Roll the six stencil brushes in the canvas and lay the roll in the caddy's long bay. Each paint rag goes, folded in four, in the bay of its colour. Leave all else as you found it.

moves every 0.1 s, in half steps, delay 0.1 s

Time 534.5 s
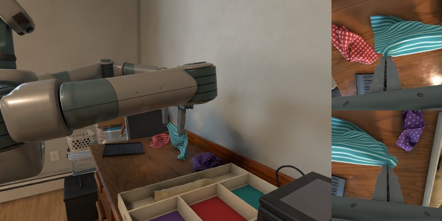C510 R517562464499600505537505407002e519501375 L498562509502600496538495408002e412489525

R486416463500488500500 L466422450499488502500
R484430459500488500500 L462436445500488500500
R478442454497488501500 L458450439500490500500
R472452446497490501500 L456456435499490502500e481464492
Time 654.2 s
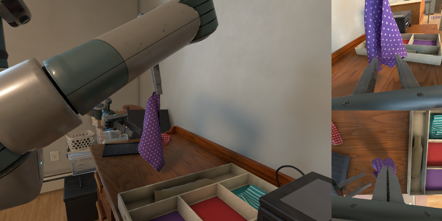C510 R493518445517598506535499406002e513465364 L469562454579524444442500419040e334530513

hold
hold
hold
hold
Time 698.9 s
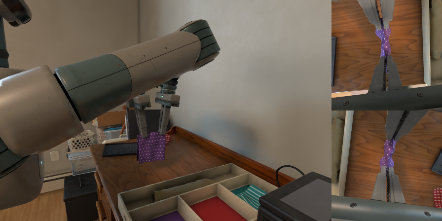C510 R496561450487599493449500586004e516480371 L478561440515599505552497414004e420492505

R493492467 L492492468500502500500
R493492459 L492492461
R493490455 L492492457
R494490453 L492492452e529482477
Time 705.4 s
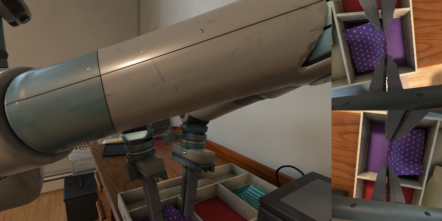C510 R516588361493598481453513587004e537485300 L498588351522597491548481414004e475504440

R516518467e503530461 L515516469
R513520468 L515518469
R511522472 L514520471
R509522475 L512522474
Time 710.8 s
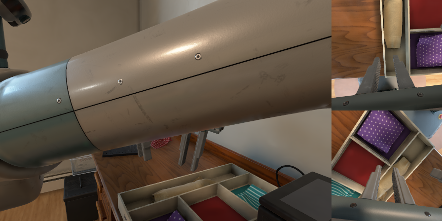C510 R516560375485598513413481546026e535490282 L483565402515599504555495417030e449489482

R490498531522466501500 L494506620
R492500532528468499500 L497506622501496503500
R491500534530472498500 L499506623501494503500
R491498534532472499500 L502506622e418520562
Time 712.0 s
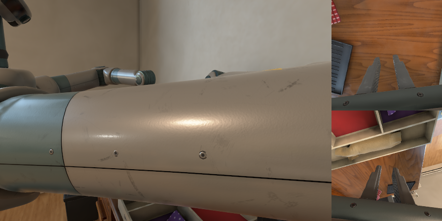C510 R511560394469580552405477479026e537508274 L483570469509599506564499423030e406503513

R486500538537478500500 L502526625500492500500e455520516
R485500540536480501500 L502530622500494500500
R485500540538484502500 L502534617500494500500
R484502541539486503500 L502540613500494500500
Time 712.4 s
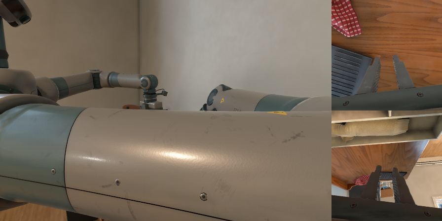C510 R509561402460567563410483461026e537517274 L484576491508600505567498425030e397507516

R484504541541488504500 L504548605500494500500
R484506541541490504500 L504554593500494500500
R486506538538492505500 L503560574
R487506532535492503500 L501564557
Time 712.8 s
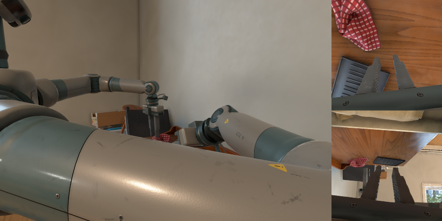C510 R506562409454548574413492451026e537530274 L485585510507600504569498428030e395513517

R491504525526494503500 L498556540e504522500
R492502518520496502500e498538512 L499542527
R494500511e499524511 L499522515
Re500508504
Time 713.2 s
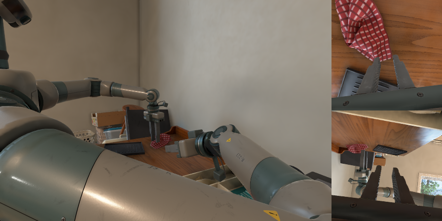C510 R505563414450536579415499447026e536538276 L485595518507600504570498428030e395516518

hold
hold
hold
hold
hold
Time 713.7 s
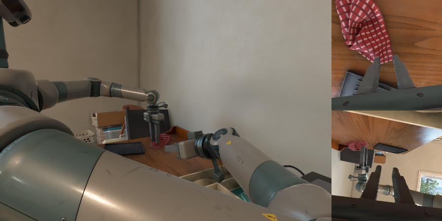C510 R505563414450535579415500447026e536538276 L485595518507600504570498428030e395516518

L499498497
hold
L502498496
L501498498
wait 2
L496512500495494509500
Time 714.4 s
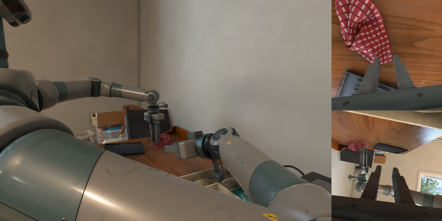C510 R505563414450535579415500447026e536538276 L485595518507600504570498428030e396516517

L493528501492490514500
R499500497 L495540502492490514500
L496538500
L496524500
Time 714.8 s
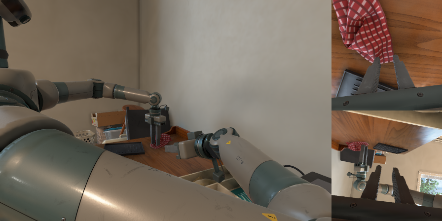C510 R505563414450535579415500447026e536538276 L485600518501600501573500432030e400518517

hold
L498500499500500500500
hold
hold
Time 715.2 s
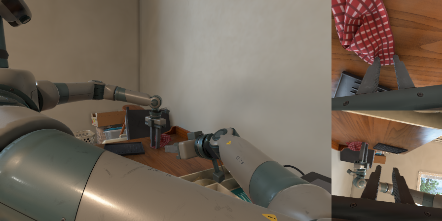C510 R505563414450535579415500447026e536538275 L484603518500600500574500432030e400520516

hold
L498502499
L498504499
L498506499
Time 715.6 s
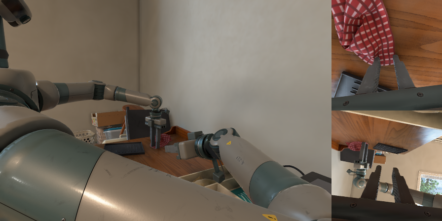C510 R505563414450535579415500447026e536538275 L484603518499600500574500432030e400520516

L498508499
hold
hold
R497500501500498500500
hold
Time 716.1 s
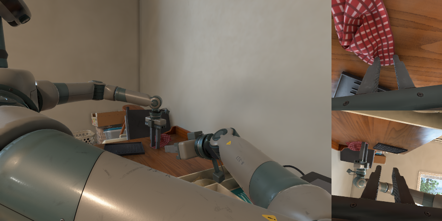C510 R505563414450535579415500447026e536538276 L484603518500600500574500432030e401520516

hold
R500498500 L498506499
hold
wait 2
L498506499500500500490
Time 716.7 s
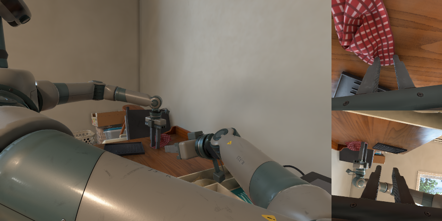C510 R505563414449535579416500446026e536539276 L484603518500600500574500432030e401520516

L498506499500500500490
L498506499500500500490
L498506499500500500490
L498508499500500500490
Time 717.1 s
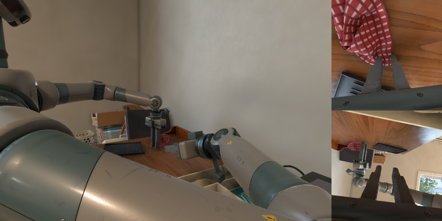C510 R505563414449535579416500446026e536539276 L484603518500600500574500432012e401520516

L498506499500500500494
L497506501500500500495
L497508501500500500495
hold
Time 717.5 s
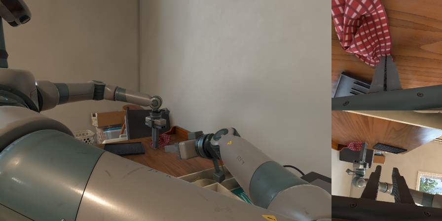C510 R505563414449535579416500446026e536539276 L485603518500600500573500432000e401521516

hold
L496506500
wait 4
L496508500
hold
hold
L496490500
L491482500499498502500
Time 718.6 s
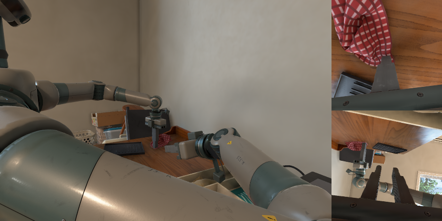C510 R505563414449535579416500446026e536539276 L484603518500600500573500432000e400520516

L491472504
L490470506
L494476503
hold
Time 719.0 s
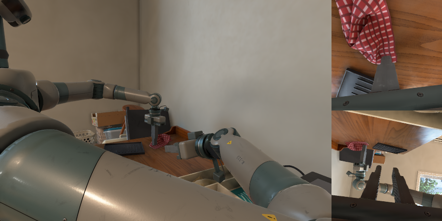C510 R505563414449535579416500446026e536539276 L483599519499600500574500433000e399519517

hold
hold
hold
L498498499500500500540
L498498499500500500540
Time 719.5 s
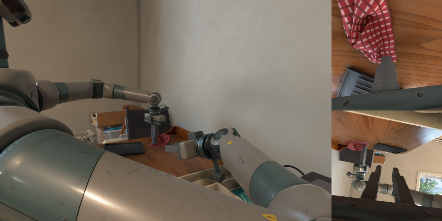C510 R505563414449535579416500446026e536539276 L483598519499600500574500433005e399518517

L498498499500500500536
hold
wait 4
L496506500500494500500
L495512502498488499500
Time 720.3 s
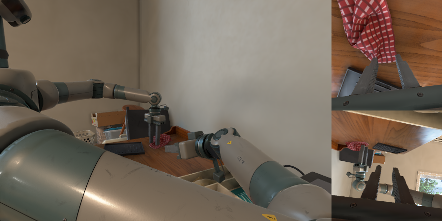C510 R505563414449535579416500446026e536539276 L483598519499600500574500433041e399518517

L495520502
L496520500501494498500
L498516499
hold
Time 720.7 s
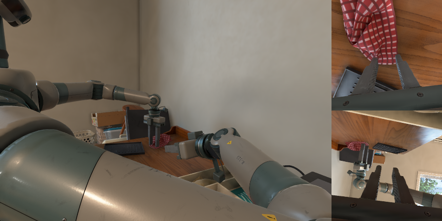C510 R505563414449535579416499446026e536539276 L482602520500600499578500437041e398520517

hold
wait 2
L498502499
L498504499
L498506499
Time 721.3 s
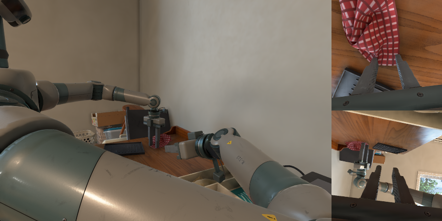C510 R505563414449535579416500446026e536539276 L482603520500600500578500437041e398521517

L498506499
L498508499
hold
hold
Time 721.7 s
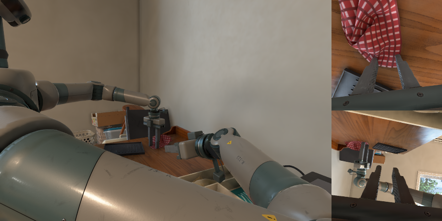C510 R505563414449535579416500446026e536539276 L482603520500600500578500437041e398521517

hold
hold
L498506499
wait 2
L498506499498500499490
L498506499500500500490
L498506499500500500490
L496506498500500500490
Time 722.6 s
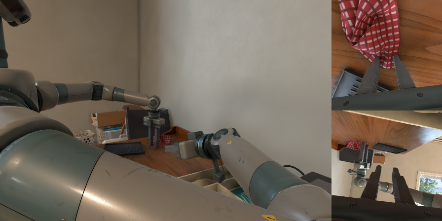C510 R505563414449535579416500446026e536539276 L482603520500600500578500437032e398521517

L496506498498500499490
L498506499498500499490
L498506499500500500490
L498506499500500500490
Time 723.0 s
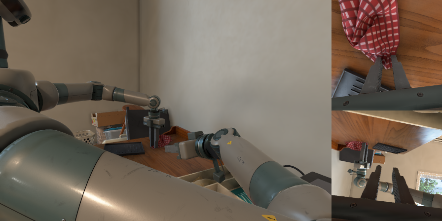C510 R505563414449535579416500446026e536539276 L482603520500600499578499437012e398521517

L499506497500500500494
L498506499500500500494
hold
hold
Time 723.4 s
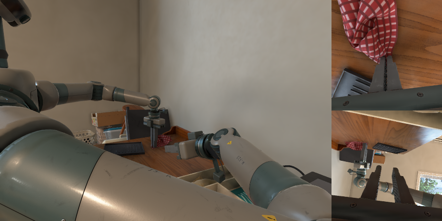C510 R505563414449535579416500446026e536539276 L482603520500600500578500437003e398521517

L496506498
hold
hold
hold
hold
hold
hold
hold
hold
hold
hold
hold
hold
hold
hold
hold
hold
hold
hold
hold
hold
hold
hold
L496508498
hold
L496506498
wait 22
L498498499500500500500
hold
hold
hold
hold
hold
hold
hold
L498498499500500500504
hold
hold
hold
hold
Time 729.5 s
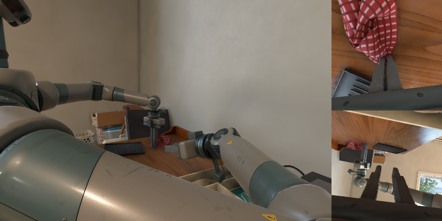C510 R505563414449535579416500446026e536539276 L482603520500600500578500437004e398521517

hold
L498498499500500500495
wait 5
L498490499500502500500
L500480500500504500500
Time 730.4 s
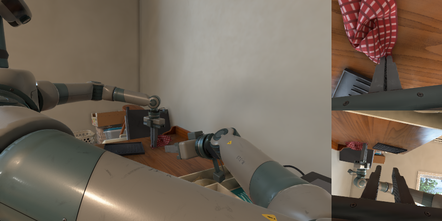C510 R505563414449535579416499446026e536539276 L482603520500600500578500437002e398521517

L501458498500506500500
L505440496500508500500
L506424494500510500500
L507418492499512502500
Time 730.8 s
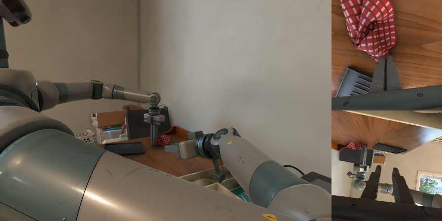C510 R505563414449535579416500446026e536539276 L483595520500600500575500434002e398517517

L505418491500520500500
L506420489499528497500e502462496
L505424487500534496500
L506426485500536496500
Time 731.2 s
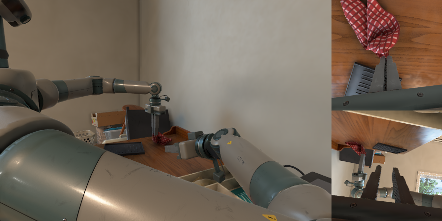C510 R505563414449535579416499446026e536539276 L484582518501600500567499426002e398512517

L508430482500536496500
L507432479500534496500
L505436478500534496500
L504436477500536496500
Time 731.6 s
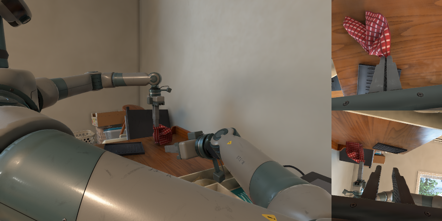C510 R505563414449535579416499446026e536539276 L486569515504600499549498413002e398507516

L504438477500536496500
L505442475499536497500
L506446476499534497500e511474492
L507448474500534496500
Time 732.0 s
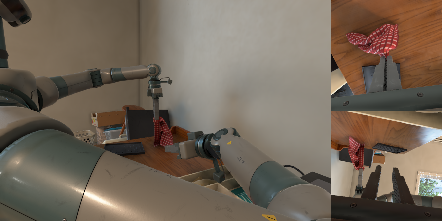C510 R505563414449535579416500446026e536539276 L487557511506600498525496403002e398502515

L505450471500534496500
L501450469500536496500
L499454468500536496500
L500454466500536496500
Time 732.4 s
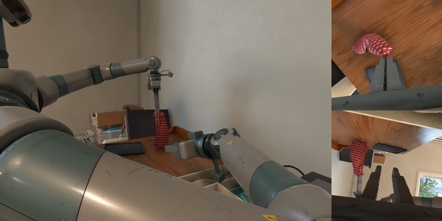C510 R505563414449535579416499446026e536539276 L488549506508600497506496400002e399499515

L497456464500534496500
L496456461499534497500
L495458459499534497500
L496458457500536496500
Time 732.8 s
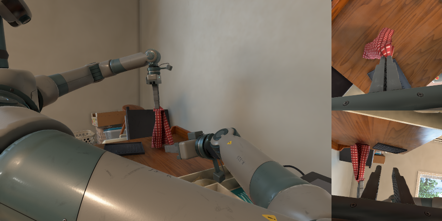C510 R505563414449535579416500446026e536539276 L488540499510599494481496402002e400495514

L496458457500536496500
L495460456500536496500e508480493
L495464456499536497500
L490466456499536497500
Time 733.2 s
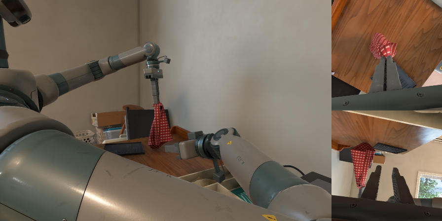C510 R505563414449535579416499446026e536538276 L488533491511599492459498409002e401492513

L490468456500534496500
L488470455498534495500
L487474452497534496500
L484476450496536495500
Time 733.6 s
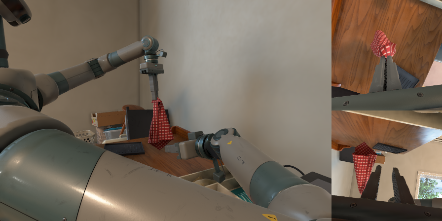C510 R505563414449535579416499446026e536538276 L486528484512599490442499418002e401491512

L483478447496536495500
L481478446496534495500
L480480448497532496500
L480484453496528498500
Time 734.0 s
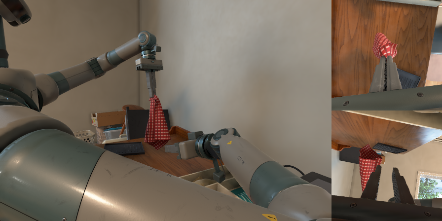C510 R505563414449535579416499446026e536538276 L483523474512598485424499435002e402490512

L483488464496522498500e502492496
L487492474498516499500e502494496
L492494486
L495496493
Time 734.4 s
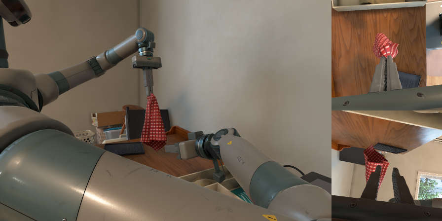C510 R505563414449535579416500446026e536539276 L481522468510598482416499446002e402489511

hold
hold
hold
hold
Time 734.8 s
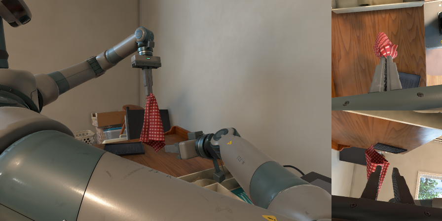C510 R505563414449535579416500446026e536539276 L480521467510598482416499446002e402489511

hold
hold
hold
hold
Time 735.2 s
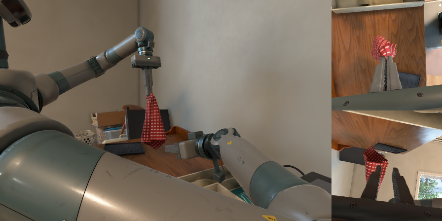C510 R505563414449535579416500446026e536539276 L480521467510598482416499446002e402489511

hold
hold
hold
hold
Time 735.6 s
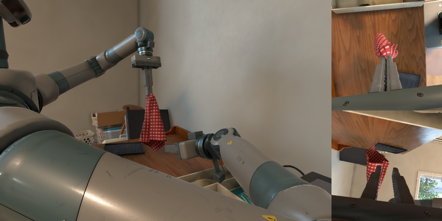C510 R505563414449535579416500446026e536539276 L480521467510598482416499446002e402489511

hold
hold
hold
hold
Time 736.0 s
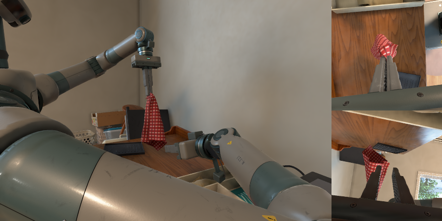C510 R505563414449535579416500446026e536539276 L480521467510598482416499446002e402489511

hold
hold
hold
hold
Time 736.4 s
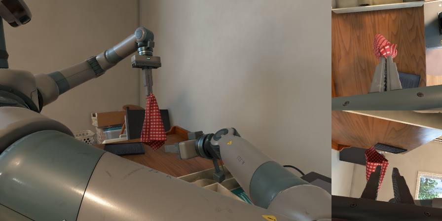C510 R505563414449535579416500446026e536539276 L480521467510598482416499446002e402489511

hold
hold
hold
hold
